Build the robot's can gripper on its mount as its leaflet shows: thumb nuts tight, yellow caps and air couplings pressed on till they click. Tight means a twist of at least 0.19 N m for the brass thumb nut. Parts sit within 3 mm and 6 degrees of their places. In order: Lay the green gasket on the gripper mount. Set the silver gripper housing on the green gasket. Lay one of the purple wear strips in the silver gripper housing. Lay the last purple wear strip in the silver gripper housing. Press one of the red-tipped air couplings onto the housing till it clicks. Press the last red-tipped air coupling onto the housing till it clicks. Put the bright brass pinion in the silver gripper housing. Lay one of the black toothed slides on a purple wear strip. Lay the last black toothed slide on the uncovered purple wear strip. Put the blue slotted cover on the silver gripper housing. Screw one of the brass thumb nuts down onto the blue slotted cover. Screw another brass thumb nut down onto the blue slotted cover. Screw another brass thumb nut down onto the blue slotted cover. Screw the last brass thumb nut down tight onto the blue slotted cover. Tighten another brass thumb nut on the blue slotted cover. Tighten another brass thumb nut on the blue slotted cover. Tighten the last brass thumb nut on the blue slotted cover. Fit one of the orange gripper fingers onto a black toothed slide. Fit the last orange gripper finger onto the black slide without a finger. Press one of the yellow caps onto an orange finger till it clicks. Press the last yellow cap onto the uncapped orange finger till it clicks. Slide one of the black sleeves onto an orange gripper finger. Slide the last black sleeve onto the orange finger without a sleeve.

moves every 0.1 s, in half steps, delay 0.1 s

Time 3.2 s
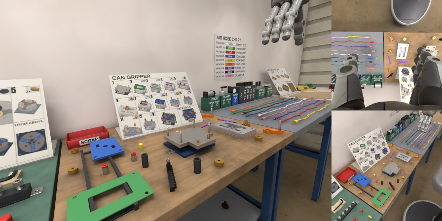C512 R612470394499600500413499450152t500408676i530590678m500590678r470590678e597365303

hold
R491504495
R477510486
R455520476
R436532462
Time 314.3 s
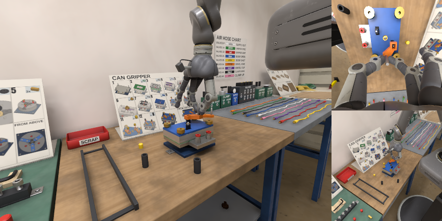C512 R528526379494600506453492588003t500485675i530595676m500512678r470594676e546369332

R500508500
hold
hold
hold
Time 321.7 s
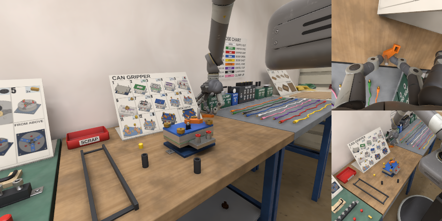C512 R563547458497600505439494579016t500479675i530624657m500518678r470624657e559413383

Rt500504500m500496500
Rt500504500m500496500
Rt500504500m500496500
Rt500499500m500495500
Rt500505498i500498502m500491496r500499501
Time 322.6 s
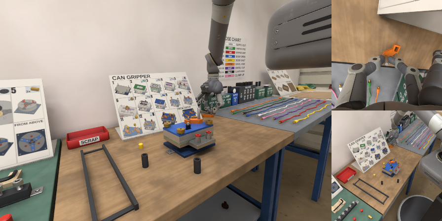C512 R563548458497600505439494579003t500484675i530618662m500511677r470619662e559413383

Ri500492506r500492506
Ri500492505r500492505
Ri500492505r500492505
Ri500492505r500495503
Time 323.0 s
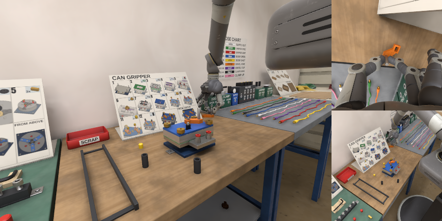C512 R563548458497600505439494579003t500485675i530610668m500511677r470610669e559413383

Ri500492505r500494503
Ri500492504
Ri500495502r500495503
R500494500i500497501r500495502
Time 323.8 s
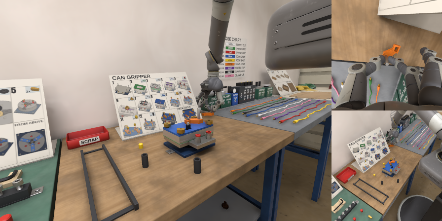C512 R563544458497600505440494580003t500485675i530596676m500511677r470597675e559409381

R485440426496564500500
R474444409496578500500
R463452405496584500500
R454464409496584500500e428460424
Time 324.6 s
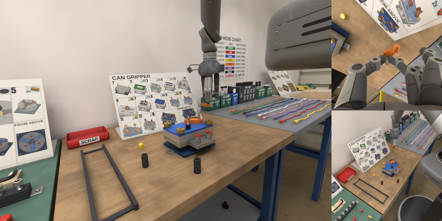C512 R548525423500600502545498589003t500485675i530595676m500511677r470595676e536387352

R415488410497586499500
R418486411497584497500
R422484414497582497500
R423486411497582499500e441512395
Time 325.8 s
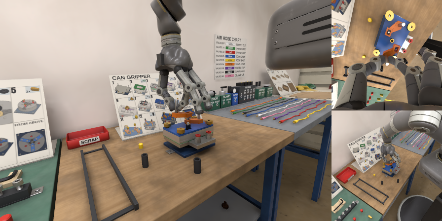C512 R506520367503600497575495434003t500485675i530595676m500511677r470595676e505395287

hold
hold
hold
R501502502
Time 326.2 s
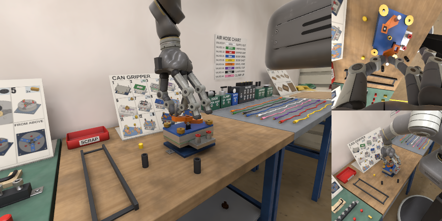C512 R506522365504600497572495431003t500485675i530595676m500511677r470595676e504397285

R501506502498500496500
R501508502498500494500
R499508503
R499510503
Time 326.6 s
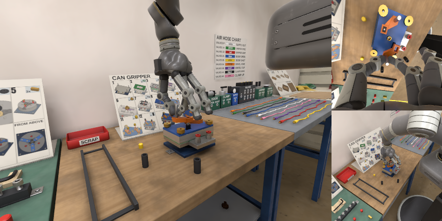C512 R506523365506600496572492431003t500485675i530595676m500511677r470595676e503398286

R500510500
R500510500
R500510500
R502508499
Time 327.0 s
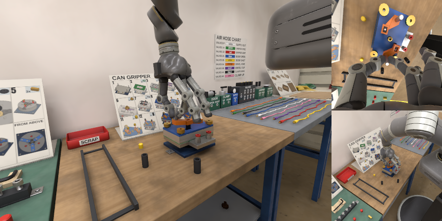C512 R506525366507600496572492431003t500485675i530595676m500511677r470595676e502400287

hold
R500500500
hold
hold
hold
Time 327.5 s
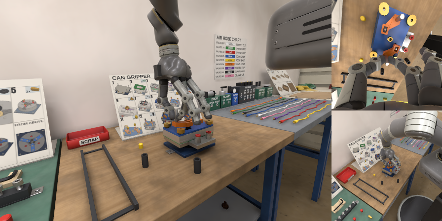C512 R506527366507600496572492431003t500485675i530595676m500511677r470595676e501400287

R502504499
R502508499499500498500
R500510500
R500510500499498498500
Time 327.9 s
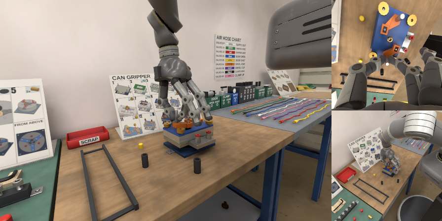C512 R506528366507600495572491431003t500485675i530595676m500511677r470595676e500401288

R500508500
R500506500
hold
hold
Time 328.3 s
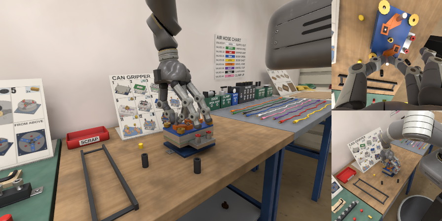C512 R506530366508600495573491432000t500486674i530595676m500509676r470595676e500402288

hold
Rt500510496m500485493
R501496502t500502499m500496499
Rt500499500m500500499
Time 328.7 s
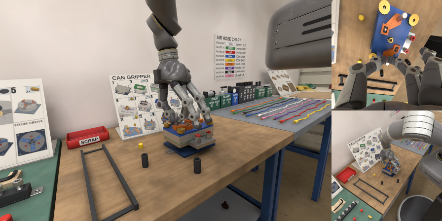C512 R506529366508600495573491432003t500485675i530595676m500511677r470595676e500402288

Rt500498499m500500499
Rt500497500m500501499
Rt500495500i500505497m500505500r500505497
Rt500493500i500516492m500507500r500517491
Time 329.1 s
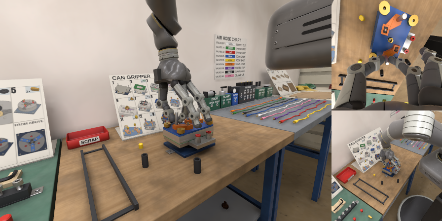C512 R506529366508600495573491432009t500482675i530595676m500514677r470595676e500402288

Rt500495501i500517491m500506501r500520488
R500498500t500496501i500516490m500505501r500517490
R500488500t500496501i500513490m500505501r500513491
R502474499t500497500i500512491r500510493
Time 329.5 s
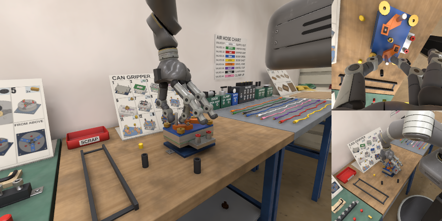C512 R506529366508600495573491432021t500476676i530614666m500521678r470616664e500402288

R503462501r500506495
R505458507498496501500i500504496m500501500r500503497
R509476531499476503500r500502498
R514502562500452504500i500501499r500504497
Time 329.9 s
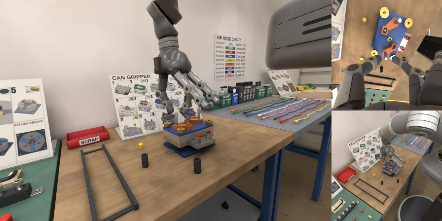C512 R507521367507600495575491435027t500474676i530623658m500524678r470622660e503397287

R508522584499434507500e502496595
R498536592499424507500r500502498
R499550588499422507500
R503560577501428508500
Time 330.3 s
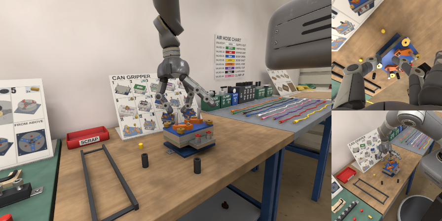C512 R507527385505600497598495481027t500474676i530625657m500524678r470625657e504396306

R507564562503440507500
R510560544502452506500
R507548527503466503500
R505532517503480503500
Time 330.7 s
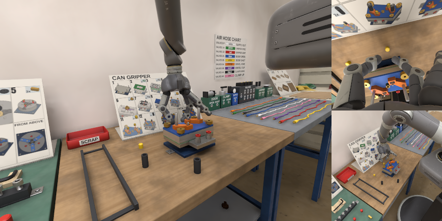C512 R509540397502600498597498524027t500474676i530625657m500524678r470625657e506401327

R505516507
R503504501501498502500
hold
hold
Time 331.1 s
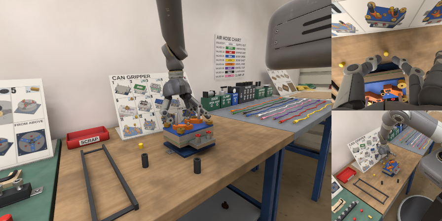C512 R510543399501600499595499530027t500474676i530625657m500524678r470625657e506403331

R500510500
R500522500
R501530502
R499532503
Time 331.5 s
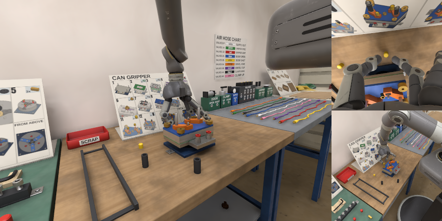C512 R509546399501600500595499530027t500474676i530625657m500524678r470625657e506404332

R500524500
R499516498
R499510498
R500508500
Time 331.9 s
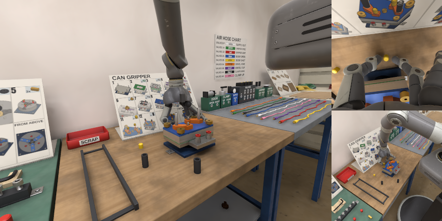C512 R509551399501600499595499530027t500474676i530625657m500524678r470625657e505408334

hold
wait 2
Rt500504500m500495500
hold
Rt500504500m500495500
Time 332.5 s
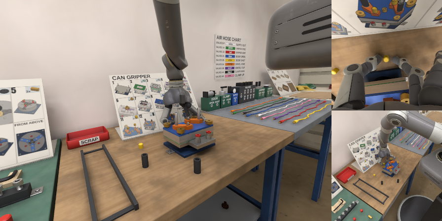C512 R509552399501600500595499530026t500474676i530625657m500523678r470625657e505408335

Rt500504500m500495500
Rt500504500m500495500
Rt500504500m500495500
Rt500501500m500498500
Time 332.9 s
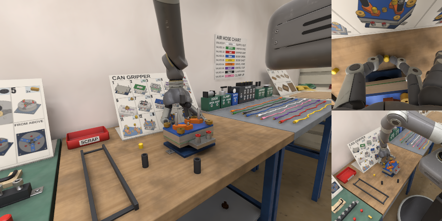C512 R509552399501600500595499530015t500479676i530625657m500517678r470625657e505408335

Rt500502499i500499501m500495498r500499501
Rt500504498i500494505m500491496r500494505
R500500500t500507497i500493506m500488495r500493506
Ri500492506r500492506
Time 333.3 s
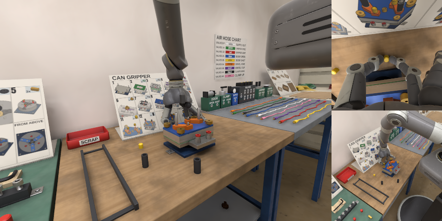C512 R509552399501600500595499530012t500480675i530623658m500515678r470623658e505408335

R500492500i500492506r500492506
R500480500t500505499i500492506m500491497r500492506
R500466496500498500500t500503499i500492505m500495498r500492505
R502454488500494500500t500502500i500492505m500496499r500492505e508468473
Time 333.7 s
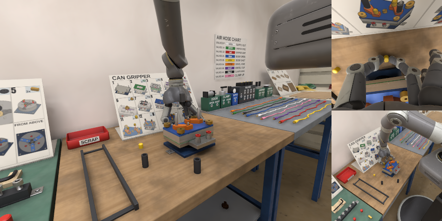C512 R509550399501600500595499530011t500480675i530613666m500515678r470613666e505407334

R503440477500488500500
R509426461499482498500t500503499m500495498
R515422450499478498500t500504499i500498501m500493498r500498501
R526432443500478500500t500505498i500496502m500492497r500496502
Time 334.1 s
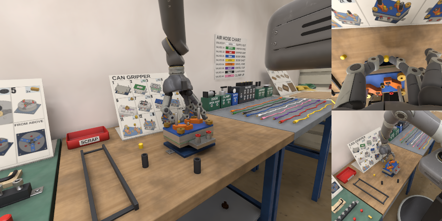C512 R510537394501600500592499538012t500480676i530606671m500515678r470606671e509396326

R531448445500480500500t500506498i500494503m500491497r500494503
R532466453497484499500i500493504m500490496r500493504
R523486468497488499500t500507498i500494503m500489496r500494503
R513504486i500495502r500495502
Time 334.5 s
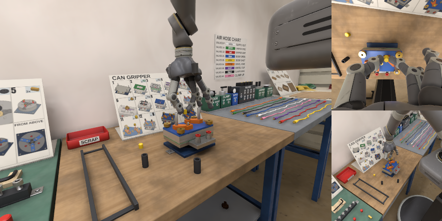C512 R516525382500600501586500551011t500480676i530600674m500515678r470600674e519382317

R505510496
R502508499t500506498i500498501m500491497r500498501
R500502500499500498500t500504499i500501500m500494498r500501500
Rt500503499i500505498m500495498r500505498
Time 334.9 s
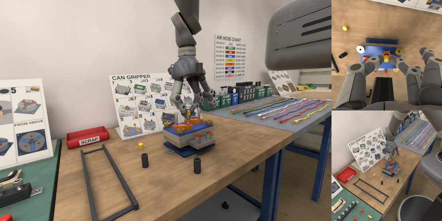C512 R518526380501600500584500554011t500480676i530595676m500515678r470595676e520381317

Ri500508496r500508496
R500502500i500508496r500508496
R500508500i500506497r500507496
R500512500i500504498
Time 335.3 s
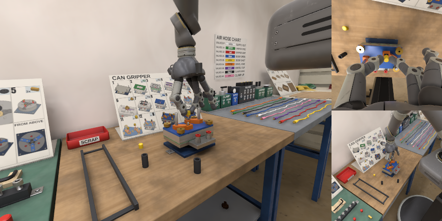C512 R518526380501600500584499554012t500480676i530602673m500515678r470602673e519382317

R500512500
R502510499
R502510499
R502510499
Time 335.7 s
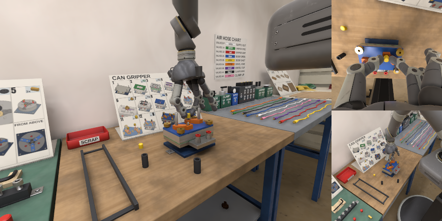C512 R518529380501600500584499554012t500480676i530606671m500516678r470606670e518383319

R500510500i500501499r500501500
R500508500
Rt500504498m500494498r500499500
Rt500505498i500498501m500493498r500497501
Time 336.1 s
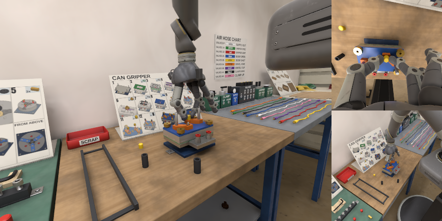C512 R518531380501600500585499553012t500480676i530606670m500515678r470607670e517384320

Rt500506498i500494503m500492498r500495503
Rt500507498i500492504m500491497r500493504
Rt500508497i500493504m500489496r500492504
R497504499i500494503
Rr500496502
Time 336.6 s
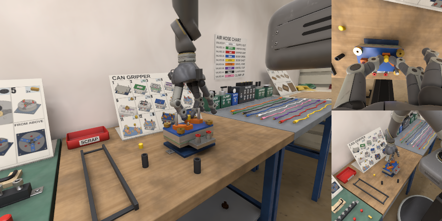C512 R518531380501600500584499553011t500480675i530599674m500515677r470599674e517384320

Rt500507498
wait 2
R499502498t500504499m500495499
R499500498t500500499m500499500
Rt500498500m500501500
Rt500497500m500503500
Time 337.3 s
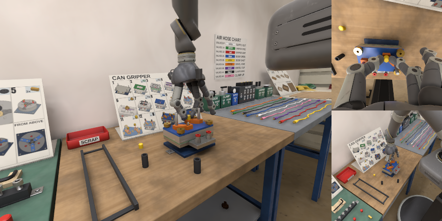C512 R518531380501600500584499554013t500480675i530596675m500516678r470595676e517384319

Rt500496500m500504500
Rt500495500i500508496m500507500r500509496
Rt500497500i500518490m500508500r500517491
Ri500520488m500507500r500522486
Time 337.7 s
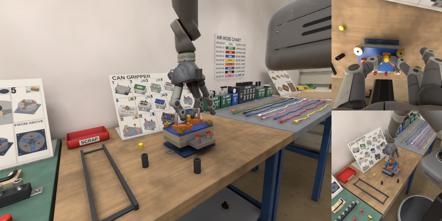C512 R518531380501600500584499554019t500476675i530597675m500519677r470597675e517384319

R500498500i500518488m500506501r500518487
R500488500t500499500i500512491
R496474502i500508494m500501501r500507494
R482468503500496500500m500498500r500504496
